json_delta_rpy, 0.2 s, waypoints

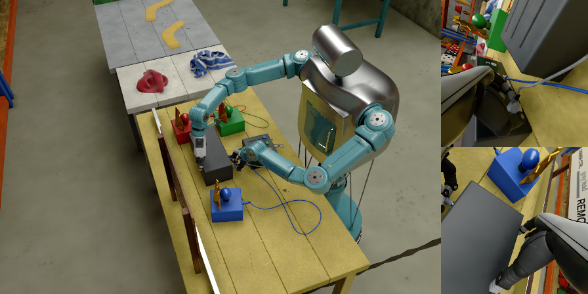R 628 -189 907, -3 -36 -93, 44 83 -34, 71, tips 15 -12 123, 15 105 123, 6 44 74. L 493 -121 832, 38 -5 -92, 13 99 0, 1, tips 18 -35 105, 18 -57 108, 6 -45 63. Base. Camera 1018 932 2159, -28 -64 -71, -89 45 -6

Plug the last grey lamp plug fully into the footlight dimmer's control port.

{"right": {"position": {"x": 4.4, "y": 0.2, "z": -1.5}, "rotation": {"roll": 0.0, "pitch": 0.1, "yaw": 0.2}, "grip": 0.75, "thumb": {"thumb_x": -0.2, "thumb_y": 0.2, "thumb_z": 0.3}, "index": {"index_x": 2.0, "index_y": 0.3, "index_z": 0.1}, "middle": {"middle_x": 0.0, "middle_y": 0.2, "middle_z": 0.1}}, "left": {"position": {"x": -1.9, "y": 1.8, "z": 0.0}, "rotation": {"roll": 0.0, "pitch": -0.1, "yaw": 0.2}, "grip": 0.00, "thumb": {"thumb_x": 0.0, "thumb_y": -1.5, "thumb_z": -1.0}, "index": {"index_x": 0.5, "index_y": 1.5, "index_z": -1.0}, "middle": {"middle_x": 0.0, "middle_y": -0.1, "middle_z": 0.0}}, "base": {"forward": -0.1, "left": -0.1, "turn_left": 0.0}}
